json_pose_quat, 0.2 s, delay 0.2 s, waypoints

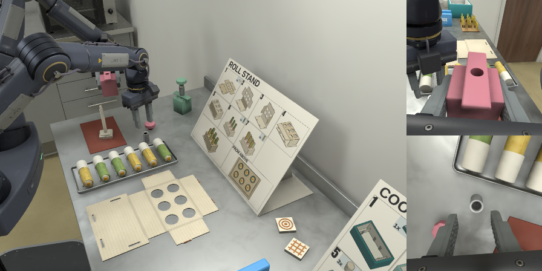R 525 78 957, 3 -4 -100, -79 -61 0, 40. L 424 168 1061, 6 -96 -26, -100 -6 -1, 51. Base. Camera 537 -944 1610, 15 80 -58, 98 -19 -1
{"right": {"position": [0.525, 0.078, 0.957], "rotation": [0.010, 0.898, -0.439, 0.023], "gripper": 0.040}, "left": {"position": [0.424, 0.168, 1.061], "rotation": [0.415, 0.578, -0.543, 0.446], "gripper": 0.051}, "base": [0.000, 0.000, 0.000]}

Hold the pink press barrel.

{"right": {"position": [0.524, 0.071, 0.951], "rotation": [0.001, 0.871, -0.491, 0.000]}, "left": {"position": [0.387, 0.121, 1.057], "rotation": [0.431, 0.558, -0.562, 0.432], "gripper": 0.041}}
